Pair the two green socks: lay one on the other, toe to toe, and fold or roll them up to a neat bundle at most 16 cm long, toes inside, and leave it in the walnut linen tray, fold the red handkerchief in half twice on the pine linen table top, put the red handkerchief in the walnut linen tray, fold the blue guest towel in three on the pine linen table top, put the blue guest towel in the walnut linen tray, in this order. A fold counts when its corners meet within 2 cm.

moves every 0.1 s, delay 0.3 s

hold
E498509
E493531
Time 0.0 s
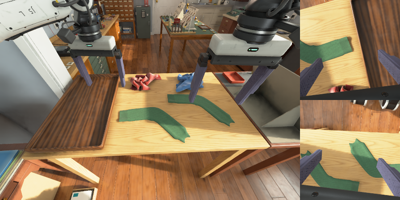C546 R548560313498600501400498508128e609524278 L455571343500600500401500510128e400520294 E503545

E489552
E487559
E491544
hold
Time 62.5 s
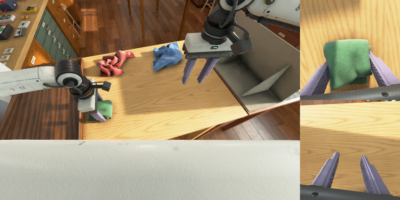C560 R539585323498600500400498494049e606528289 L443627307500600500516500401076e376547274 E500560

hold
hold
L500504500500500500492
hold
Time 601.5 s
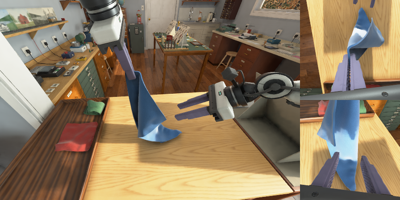C540 R531584328429564530535495593050e629535258 L485544335518595525503525403003e413486272 E497540

R514508497501496510494 L497493498501500504500
R513507496502497510500 L496494499501499504500
R513505496502497510500 L496494499501500504500
R512504496502497510500 L497494499502500504500
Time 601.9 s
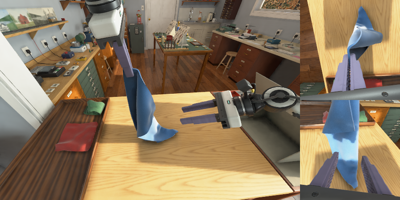C540 R536588327419551528532498595053e632540252 L484542334512595527502527404003e415484270 E497540

R511505497502497510500 L497494499502500504500
R510505497502497510500 L497495499501500504500
R509504497502496510500 L498496499501500504500
R508503497502496510503 L498497499501500504500
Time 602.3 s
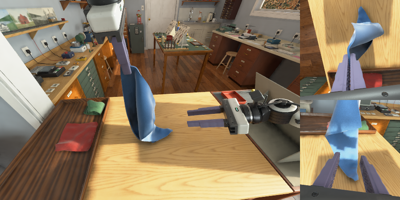C540 R541591326411538525527500596047e633544247 L482539333507596529501529404003e417482269 E497540

R507502498502497509500 L498497499501500504500
R504501499501499506500
hold
R499500500500500500496
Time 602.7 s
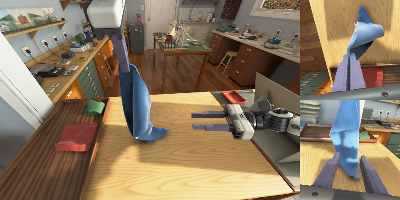C540 R545594324405523521522501598047e633547248 L481537333501595530499530405003e420480268 E497540

hold
hold
R500500500500500500506
hold
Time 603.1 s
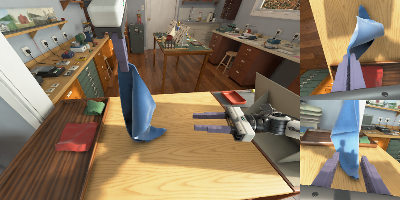C540 R546594324404517521521501598050e633548249 L481537332499595531499531405003e421480268 E497540

hold
hold
hold
hold
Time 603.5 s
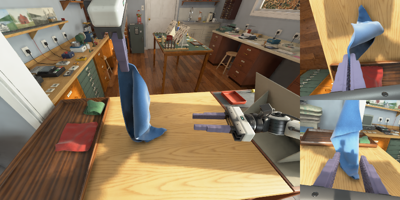C540 R546594324404517521521501598046e633548249 L481537332499595531499531405003e421480268 E497540

hold
hold
hold
hold
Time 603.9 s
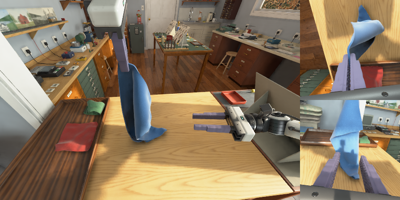C540 R546594324404517521521501598046e633548249 L481537332499595531499531405003e421480268 E497540

hold
hold
hold
hold
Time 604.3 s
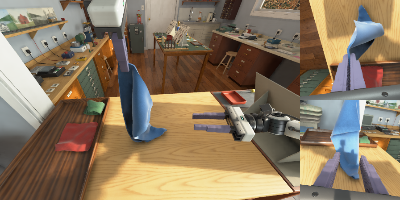C540 R546594324404517521521501598046e633548249 L481537332499595531499531405003e421480268 E497540

hold
hold
hold
hold
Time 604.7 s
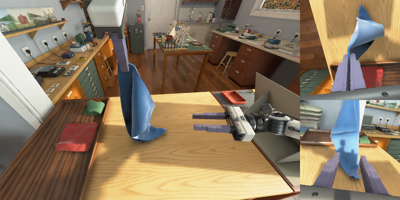C540 R546594324404517521521501598046e633548249 L481537332499595531499531405003e421480268 E497540

hold
hold
hold
hold
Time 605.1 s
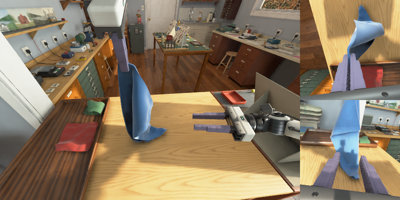C540 R546594324404517521521501598046e633548249 L481537332499595531499531405003e421480268 E497540

hold
R498497496500500500503 L501497501501507500500
R496493492 L502494502501514500500
R495491491 L502492502500517500500
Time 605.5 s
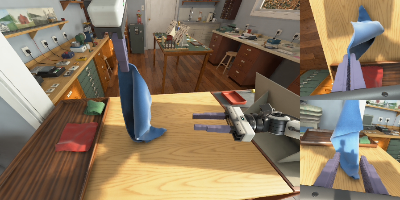C540 R546594324404517521521501598046e633548249 L481537332499595531499531405003e421480268 E497540

R494492492500500500495 L502491503500517500500
R495492492 L503489503500516500500
R495492491500499501493 L503488503500516500500e498503502
R494492491 L503488503500517500500
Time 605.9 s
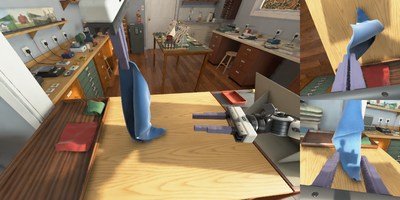C540 R544592322404517521521501598049e633547247 L482535333504595531483531407003e418481269 E497540

R494492492 L504487503500517500500
R495492492 L504488503500517500500
R495492491 L504488502500517500500
R495493492 L504489502500516500500
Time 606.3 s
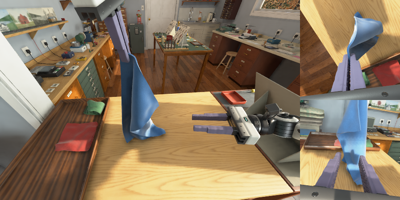C540 R542588318403517520521501598042e634545244 L483530334512595529460531414003e416483270 E497540

R494492492 L504489502500516500500
R494492492500500501503 L503491503500517500500
R495492492500500501497 L502492502500517500500
R495492492 L502495501500517500500
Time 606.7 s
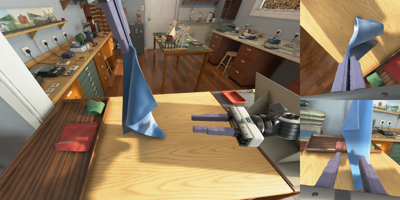C540 R540585315403517520521501598042e635544241 L484524335519595525440531426003e417485273 E497540

R495491491500500500493 L503497500501517501500
R495492491 L503499498501517500500
R495492492 L503500495500518500500e501503503
R494492492500500501500 L502501493500518500500
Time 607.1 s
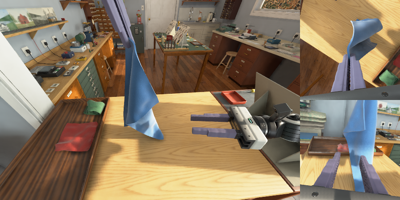C540 R537581311403516520521501598045e635543238 L485521336525595519423531444003e419488276 E497540

R495492491 L502502491500518500500
R495492492 L502503489500518500500
R494492492500500500503 L502503488500519500500
R495492491 L502503488500519500500
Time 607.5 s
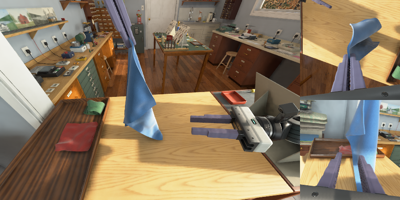C540 R535578307403516520521501598038e636542235 L486521334529595513411531466003e419490278 E497540

R496493492500500501497 L502503488499518500500
R495493492 L502502490499518501500
R495493493 L501502493500517501500
R496495495 L501501496500511500500
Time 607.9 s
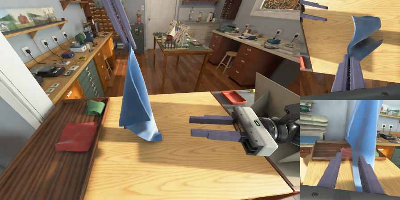C540 R532574304403516521521501598038e636540232 L486522329531595504405531493003e418492280 E497540

L500500498
hold
hold
hold
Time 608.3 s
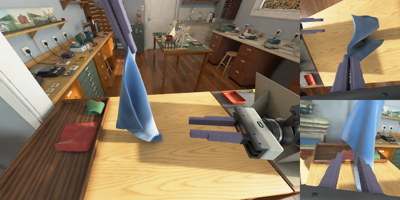C540 R530572301403515521521501598035e636540230 L486523326531595497406531514003e419494282 E497540

hold
hold
hold
hold
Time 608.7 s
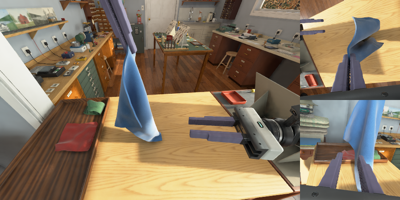C540 R530571301403515521521501598035e636540230 L486523326531595497406531514003e419494282 E497540

hold
hold
hold
hold
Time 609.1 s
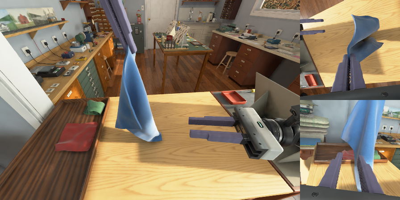C540 R530571301403515521521501598035e636540230 L486523326531595497406531514003e419494282 E497540

hold
hold
hold
hold
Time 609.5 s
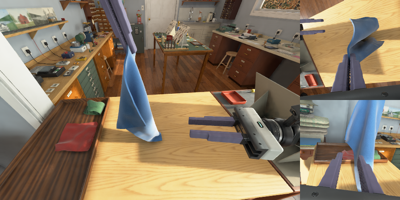C540 R530571301403515521521501598035e636540230 L486523326531595497406531514003e419494282 E497540

hold
hold
hold
hold
